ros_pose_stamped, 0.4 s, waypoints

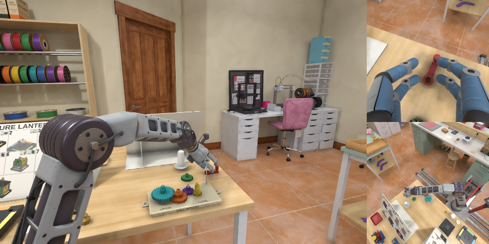R 745 -547 42, 26 -60 -75, -92 -40 0, 33, tips 18 -24 147, 18 25 147, -18 24 146, -18 -24 146. Camera 31 -253 424, 95 -23 -22, -24 -97 -2
pose: {position: {x: 0.7453, y: -0.5473, z: 0.0417}, orientation: {x: 0.784, y: -0.512, z: 0.294, w: 0.193}}
gripper: {position: 0.0329}
thumb: {thumb_x: 0.0184, thumb_y: -0.0243, thumb_z: 0.1467}
index: {index_x: 0.0184, index_y: 0.0246, index_z: 0.1469}
middle: {middle_x: -0.0184, middle_y: 0.0242, middle_z: 0.1464}
ring: {ring_x: -0.0184, ring_y: -0.0241, ring_z: 0.1463}

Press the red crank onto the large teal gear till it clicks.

pose: {position: {x: 0.7450, y: -0.5474, z: 0.0278}, orientation: {x: 0.784, y: -0.512, z: 0.294, w: 0.193}}
gripper: {position: 0.0301}
thumb: {thumb_x: 0.0184, thumb_y: -0.0223, thumb_z: 0.1467}
index: {index_x: 0.0184, index_y: 0.0226, index_z: 0.1469}
middle: {middle_x: -0.0184, middle_y: 0.0232, middle_z: 0.1463}
ring: {ring_x: -0.0184, ring_y: -0.0231, ring_z: 0.1463}
